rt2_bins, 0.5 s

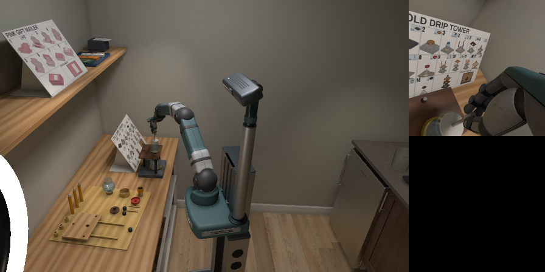R 256 -684 313, -1 0 -100, 26 -97 0, 3, tips 15 36 124, 24 53 125, 6 56 125. Base. Camera 357 1150 1252, -21 -86 -47, -98 22 4

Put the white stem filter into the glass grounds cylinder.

0 129 127 119 123 130 132 255 128 128 128 128 128 128 128 128 128 128 128 128
